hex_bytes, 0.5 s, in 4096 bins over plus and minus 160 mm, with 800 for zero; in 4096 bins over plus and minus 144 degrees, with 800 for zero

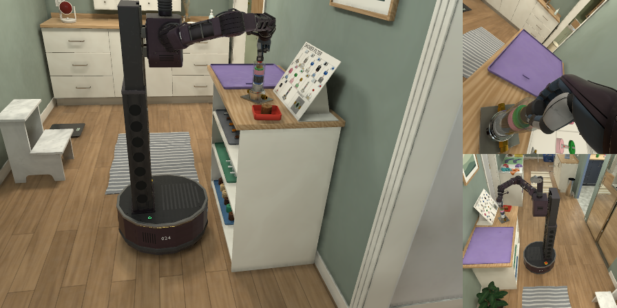R 154 395 1760, 0 100 -1, 4 1 100, 23, tips 15 23 104, 16 59 105, 2 58 104, -9 34 53, -17 33 48. Base. Camera 1463, 2 46 89, 100 -5 0

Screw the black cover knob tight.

80E81A8007FF809A84E4679C69E9308158D08688078C68788047FD7DE7FA7FF7E1800800800
